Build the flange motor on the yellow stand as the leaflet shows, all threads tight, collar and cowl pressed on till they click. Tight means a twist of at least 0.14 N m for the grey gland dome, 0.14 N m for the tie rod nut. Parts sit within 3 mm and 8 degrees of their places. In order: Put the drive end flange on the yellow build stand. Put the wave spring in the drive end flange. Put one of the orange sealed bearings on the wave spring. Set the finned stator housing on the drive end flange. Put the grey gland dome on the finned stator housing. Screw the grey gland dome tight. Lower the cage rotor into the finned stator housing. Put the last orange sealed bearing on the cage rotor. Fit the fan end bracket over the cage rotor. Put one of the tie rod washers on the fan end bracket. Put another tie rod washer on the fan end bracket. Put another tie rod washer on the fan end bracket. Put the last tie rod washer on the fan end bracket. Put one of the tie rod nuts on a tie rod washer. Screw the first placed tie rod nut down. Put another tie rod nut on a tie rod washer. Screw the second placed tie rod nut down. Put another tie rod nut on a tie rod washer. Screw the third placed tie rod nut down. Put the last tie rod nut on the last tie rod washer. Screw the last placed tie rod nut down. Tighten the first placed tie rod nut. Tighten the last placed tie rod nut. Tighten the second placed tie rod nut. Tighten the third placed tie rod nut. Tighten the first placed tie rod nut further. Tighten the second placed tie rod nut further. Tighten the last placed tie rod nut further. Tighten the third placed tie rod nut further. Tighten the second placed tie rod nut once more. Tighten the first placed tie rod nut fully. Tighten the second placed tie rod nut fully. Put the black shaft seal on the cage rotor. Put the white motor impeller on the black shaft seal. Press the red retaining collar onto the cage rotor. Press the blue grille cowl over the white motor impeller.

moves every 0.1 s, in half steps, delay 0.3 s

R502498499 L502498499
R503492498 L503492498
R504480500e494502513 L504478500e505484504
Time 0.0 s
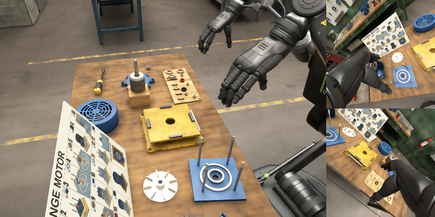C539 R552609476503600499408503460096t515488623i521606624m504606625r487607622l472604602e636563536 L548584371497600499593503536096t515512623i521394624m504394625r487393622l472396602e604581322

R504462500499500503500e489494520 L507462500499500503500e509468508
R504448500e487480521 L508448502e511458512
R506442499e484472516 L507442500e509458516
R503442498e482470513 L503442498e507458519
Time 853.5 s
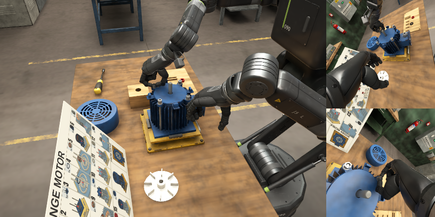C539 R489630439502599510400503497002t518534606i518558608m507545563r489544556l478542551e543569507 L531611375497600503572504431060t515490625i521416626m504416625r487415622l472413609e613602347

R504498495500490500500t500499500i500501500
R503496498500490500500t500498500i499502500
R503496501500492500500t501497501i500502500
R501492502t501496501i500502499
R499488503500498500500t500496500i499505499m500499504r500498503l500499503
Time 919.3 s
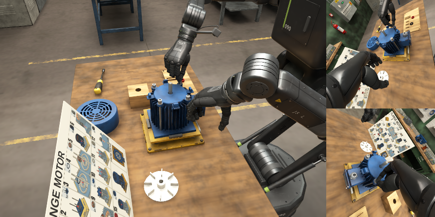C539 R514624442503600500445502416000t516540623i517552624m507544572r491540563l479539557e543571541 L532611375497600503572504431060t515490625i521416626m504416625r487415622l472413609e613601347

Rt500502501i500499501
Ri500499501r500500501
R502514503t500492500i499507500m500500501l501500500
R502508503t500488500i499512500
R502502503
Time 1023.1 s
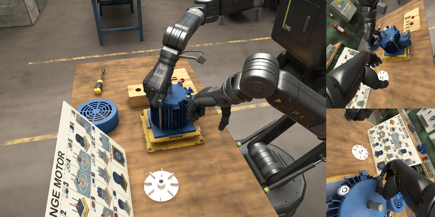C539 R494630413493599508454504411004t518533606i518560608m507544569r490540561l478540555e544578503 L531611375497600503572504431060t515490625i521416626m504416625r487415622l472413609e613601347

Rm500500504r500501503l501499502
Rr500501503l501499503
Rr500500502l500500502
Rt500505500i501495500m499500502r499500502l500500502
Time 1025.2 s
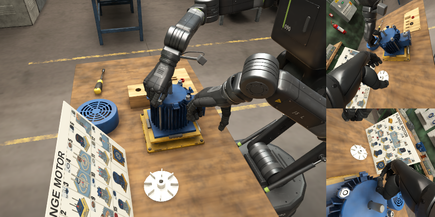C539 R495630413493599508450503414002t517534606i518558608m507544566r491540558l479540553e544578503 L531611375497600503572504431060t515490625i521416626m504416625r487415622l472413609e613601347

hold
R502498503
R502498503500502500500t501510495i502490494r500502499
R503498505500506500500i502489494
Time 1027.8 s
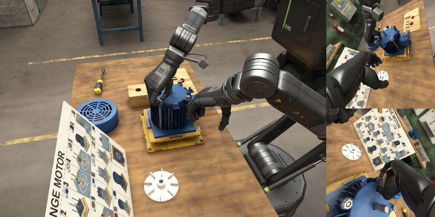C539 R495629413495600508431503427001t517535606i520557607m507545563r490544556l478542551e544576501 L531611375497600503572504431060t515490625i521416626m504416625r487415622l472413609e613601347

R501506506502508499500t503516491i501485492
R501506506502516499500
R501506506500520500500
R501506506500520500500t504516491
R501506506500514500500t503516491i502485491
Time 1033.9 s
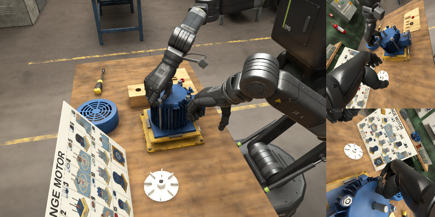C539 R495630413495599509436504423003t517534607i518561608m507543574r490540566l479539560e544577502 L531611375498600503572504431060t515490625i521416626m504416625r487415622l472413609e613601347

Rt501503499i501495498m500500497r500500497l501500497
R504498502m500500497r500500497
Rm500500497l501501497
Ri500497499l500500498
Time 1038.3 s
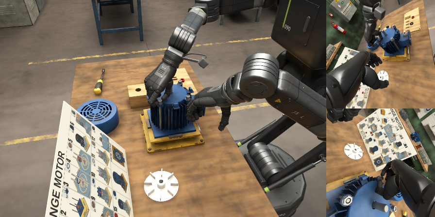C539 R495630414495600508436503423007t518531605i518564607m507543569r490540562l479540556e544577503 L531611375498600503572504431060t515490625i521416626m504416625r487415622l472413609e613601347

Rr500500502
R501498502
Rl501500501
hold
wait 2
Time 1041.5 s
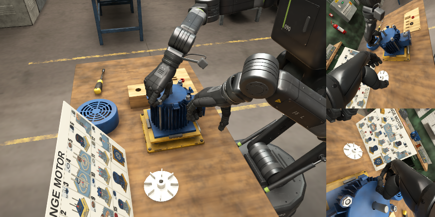C539 R495630413495600509435503424001t518535605i518560607m507543569r491540561l479540555e544577502 L531611375497600503572504431060t515490625i521416626m504416625r487415622l472413609e613601347

R503498505500510500500t501506497r500501498
Rm500501498l500501499
Rr500501499l500501499
Rm500501499
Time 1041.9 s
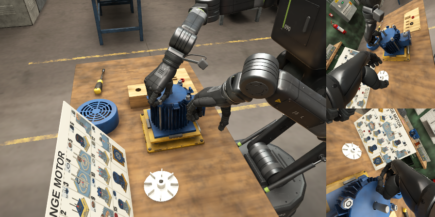C539 R495630413496600509432503427001t517535605i518560608m507543565r490541558l479540552e544576501 L531611375497600503572504431060t515490625i521416626m504416625r487415622l472413609e613601347

hold
Rt501507497i502490496r500502499
R503498505500504500500t501508496i502489495
R503500505500508500500i502489494
R503500505500510500500t502509496
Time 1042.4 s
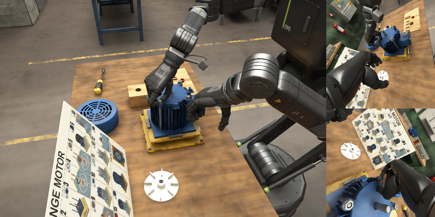C539 R495630413496600509430503428002t517536605i518560608m507545563r490542557l478542551e544576501 L531611375498600503572504431060t515490625i521416626m504416625r487415622l472413609e613601347

R503502505500510500500
hold
hold
hold
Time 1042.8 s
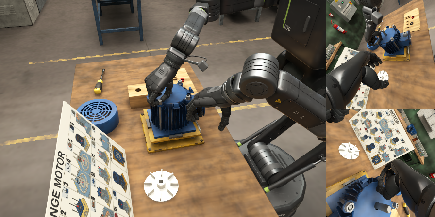C539 R495630414496600509427503432001t517536605i518559608m507545563r490543556l478542551e545576501 L531611375497600503572504431060t515490625i521416626m504416625r487415622l472413609e613601347

R502502503502504499500t502510495i503487493
R500502504502508499500t502511494
R502500503500508500500
R504500502500506500500t501512494i499487493
R504504502500504500500
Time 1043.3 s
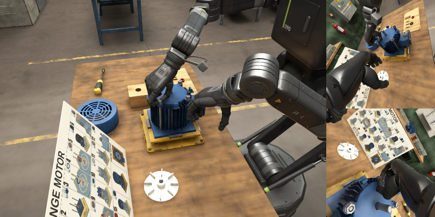C539 R494630414496599509425503434001t518535606i521559608m507545563r490543556l478542551e545576500 L531611375497600503572504431060t515490625i521416626m504416625r487415622l472413609e613601347

hold
R504508502
Ri495490494
Rt503513494i495489494
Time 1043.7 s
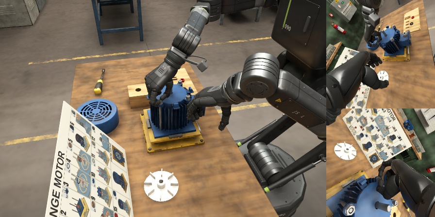C539 R494629414496600509422503437000t517536605i525556607m507545563r490543556l478542551e545575499 L532611375497600503572504431060t515490625i521416626m504416625r487415622l472413609e613601347

R502508503502502499500t504513493i496488493
R500508504502506499500i499486491
R501506506502508499500
R501506506500508500500
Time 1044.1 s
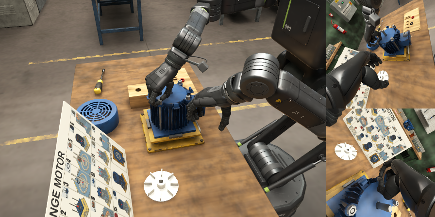C539 R495629413496600509422503438000t514536605i520558608m507545563r490543556l478542551e545575499 L532611375497600503572504431060t515490625i521416626m504416625r487415622l472413609e613601347

Rt502514493i503485491
Rt502514494
hold
hold
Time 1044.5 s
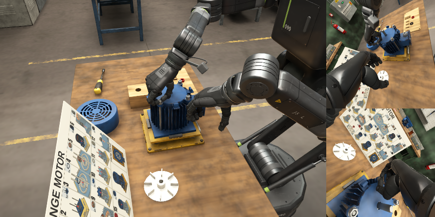C539 R495629413497600509419503441000t518536604i518558608m507545563r490543556l478542551e545575498 L531611375497600503572504431060t515490625i521416626m504416625r487415622l472413609e613601347

R501506506502506499500
R500506507502510499500t502513494i502484490
R500506507500514500500
R501506509500512500500t502514493i502484490
R501506506501508502500
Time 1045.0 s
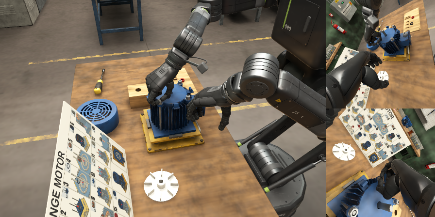C539 R495629413498600509418503443000t517538604i519558608m507545563r490543556l478542551e546575497 L531611375497600503572504431060t515490625i521416626m504416625r487415622l472413609e613601347

hold
hold
R500502507t502510495i501487492
R500498507t501504499i500495498
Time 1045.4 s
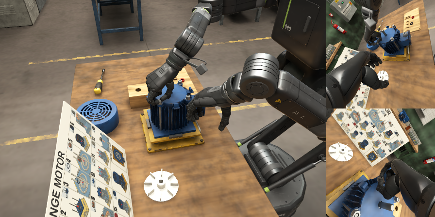C539 R495629413498600510414503448000t516538604i519558609m507545563r490543556l478542551e546575496 L531611375497600503572504431060t515490625i521416626m504416625r487415622l472413609e613601347

R500494507t500499500i501500500
R501490509i501501500
R501488506t500498500i501502500
R501488506t500497500i500502499
Rt500494501i499506499m500500502r500499501l500499501
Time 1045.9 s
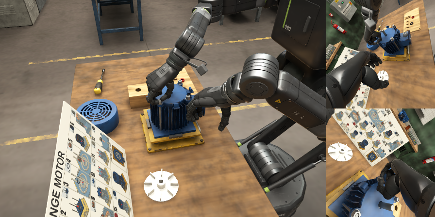C539 R495629413498599510414503448000t516537605i519559609m507545563r490543556l478542551e546575496 L531611375498600503572504431060t515490625i521416626m504416625r487415622l472413609e613601347

Rm500499506r500499502l501498503
Rt501496501i499503499r500498506l500498505
Rt501497501m500500506r500499504
Ri499499500m500500506r500498506
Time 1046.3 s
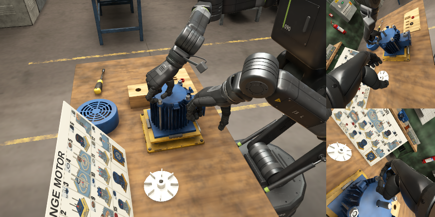C539 R495627414498599510414503449005t516534605i519562609m507545563r490543556l478541551e546574497 L531611375497600503572504431060t515490625i521416626m504416625r487415622l472413609e613601347

Rr500499505l500500502
hold
Rl501500502
R501498502500498500500r500500501
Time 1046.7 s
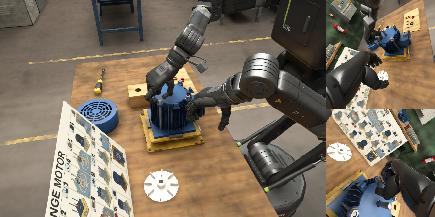C539 R495627414498599510414503449010t517529606i518565608m507544571r490541561l478539556e546574497 L531611375498600503572504431060t515490625i521416626m504416625r487415622l472413609e613601347

R503498501500488500500l500500502
R503498501499476498500
R501498502499470498500l500500501
R501500502498472501500e495498515
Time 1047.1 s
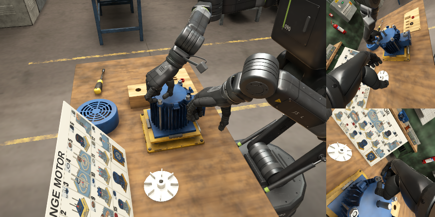C539 R495627414498599510415503448010t517529606i517565608m507544574r490540566l479539558e546574497 L531611375497600503572504431060t515490625i521416626m504416625r487415622l472413609e613601347

R501500502498482501500
hold
R503496501
hold
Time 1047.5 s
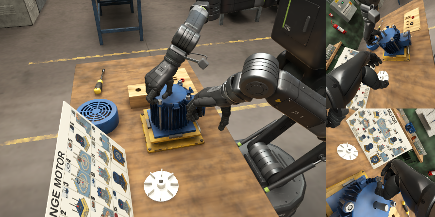C539 R495628414496600509427503432010t517529606i517565608m507544574r490540566l479539559e544574501 L531611375498600503572504431060t515490625i521416626m504416625r487415622l472413609e613601347

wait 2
R502506503500502500500
R501512502500504500500
R501510502500506500500
hold
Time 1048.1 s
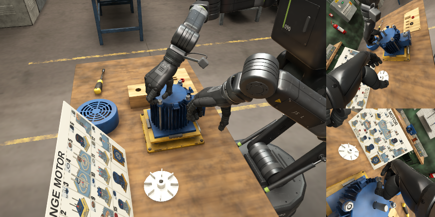C539 R495628413496600509427503432010t517529606i517565608m507544574r490540566l479539559e544575501 L531611375498600503572504431060t515490625i521416626m504416625r487415622l472413609e613601347

R502498503500502500500
hold
hold
hold
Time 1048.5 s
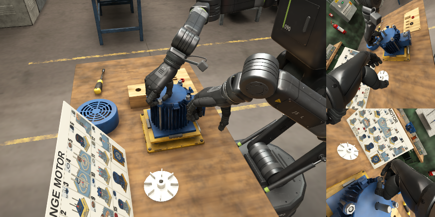C539 R495630413496600509425503434010t517529606i517565608m507544574r490540566l479539559e545575500 L531611375497600503572504431060t515490625i521416626m504416625r487415622l472413609e613601347

hold
R504498502500502500500t500505500i501494500
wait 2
Ri500499499
R501498502500502500500t500498500i500498499
Rt500499499i500496498m500500499r500500499l500500499
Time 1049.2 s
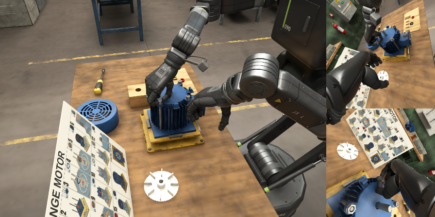C539 R495630413497600509424503435004t517533606i518560609m507544574r490540566l479539559e545575500 L531611375497600503572504431060t515490625i521416626m504416625r487415622l472413609e613601347

Rt501501498i501494497m500500497r500500497l501500497
Ri501495498
Rt500503499i501494498m500500497r500500497
Rm500500497r500500497l500500498
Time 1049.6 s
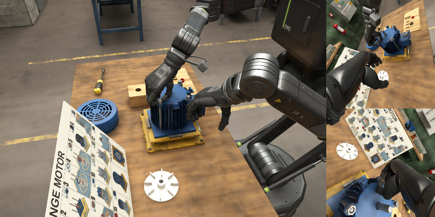C539 R495630413497600509424504435003t518533605i518559608m507544572r490540564l479539558e545575499 L531611375498600503572504431060t515490625i521416626m504416625r487415622l472413609e613601347

Ri501496499m500500498r500500498
Rt500500499i500499499m500500501r500500501l501500500
Rt500499499i500500499l500500501
R502498503500498500500t501498500i500501499m500500502
R502498503t500497500i500502499l500500501
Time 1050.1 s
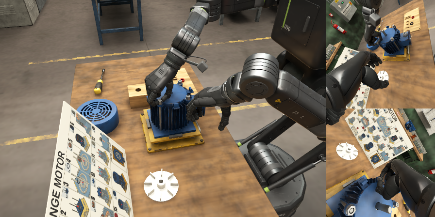C539 R495630413497600509424504435002t518534605i518559608m507544569r491540561l479539555e545575499 L531611375497600503572504431060t515490625i521416626m504416625r487415622l472413609e613601347

R502498503498498501500t500497501i500503500
Rt500497500i500504500
Rt500499500i499504500
Rt500499500m500500502r500500502l500500501
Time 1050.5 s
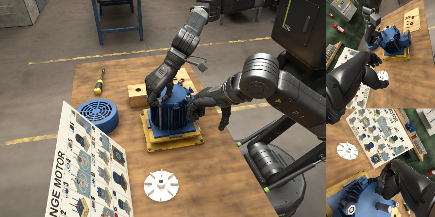C539 R495630413497600509425503434007t518531605i518561607m507544571r491540563l479539557e545575500 L531611375498600503572504431060t515490625i521416626m504416625r487415622l472413609e613601347

Rt500500501l500500502
Rm500500503
Rt499502501i500497500r499500502l500500502
Rt500505500i501495500
R502496503
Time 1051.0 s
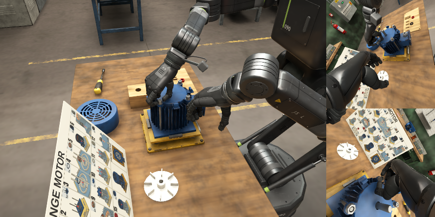C539 R495630413496600509425503434010t518529606i517565608m507543573r491540565l479539559e545576500 L531611375498600503572504431060t515490625i521416626m504416625r487415622l472413609e613601347

R503496505500502500500t500499500i500499500
Rt500501499i500498499m500500499r500500498l500500499
Rt500503498i500497498m500500497r500500497l501500497
R502498503500502500500
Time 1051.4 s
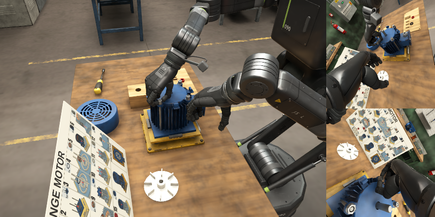C539 R495630414497600509424503435004t518533606i518561608m507543574r490540566l478539560e545575500 L531611375497600503572504431060t515490625i521416626m504416625r487415622l472413609e613601347

Rt501503499i501496498m500500497r500500497l501501497
R502498503t500502500m500500497r500500497
Rm500500497l500500498
Rm500500497r500500497l500500498
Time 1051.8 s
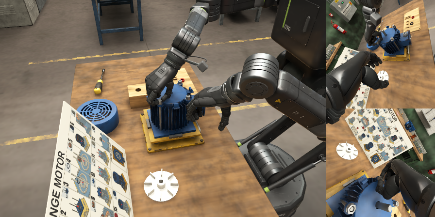C539 R495630414497600509424503436002t518535605i518560607m507544571r490540564l479539557e545575500 L531611375498600503572504431060t515490625i521416626m504416625r487415622l472413609e613601347

Rt500503499i500495499m500500497l500500498
R502498503500504500500t501506497i501492497m500500497r500501497l500501498
R502498503500508500500m500500497l500501498
R504498502500510500500t501507497i502491496m500500497r500501498l500501498
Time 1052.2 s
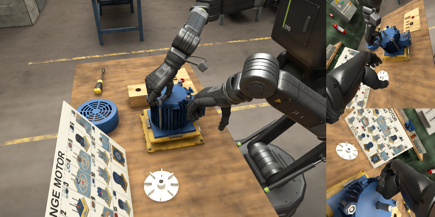C539 R495630414497600509424503436001t518535605i518560607m507544568r490540560l479540554e545575500 L531611375497600503572504431060t515490625i521416626m504416625r487415622l472413609e613601347

R505498504500510500500m500501498r500501498l500501498
hold
Rm500501499r500501499
hold
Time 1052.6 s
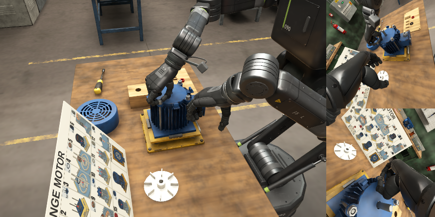C539 R495630414497600509420503440001t518536605i519560608m507544564r490541558l478541552e545575499 L531611375498600503572504431060t515490625i521416626m504416625r487415622l472413609e613601347

hold
R504500502500504500500t501509495i501488494r500502499
R504500502500508500500t501510495
R502500503500510500500i502488493
R502500503500510500500
hold
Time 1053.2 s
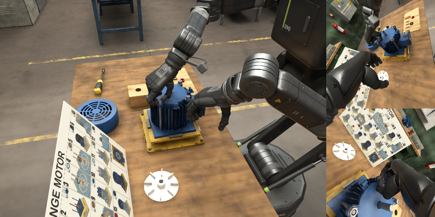C539 R495630414497600509418503442001t517536605i518560608m507545563r490543556l478542551e545575498 L531611375498600503572504431060t515490625i521416626m504416625r487415622l472413609e613601347

hold
R502500503500504500500t503512494i503486493
R503500505500508500500t503513493i503485492
R505500504500510500500
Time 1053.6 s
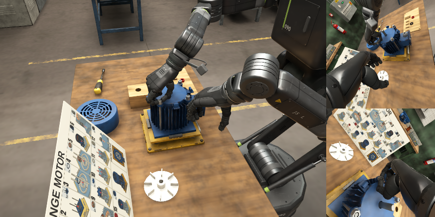C539 R495630414498600509415503447001t517536605i518560608m507545563r490543556l478542551e546575497 L531611375497600503572504431060t515490625i521416626m504416625r487415622l472413609e613601347

R505500501502510499500
Ri501485491
hold
hold
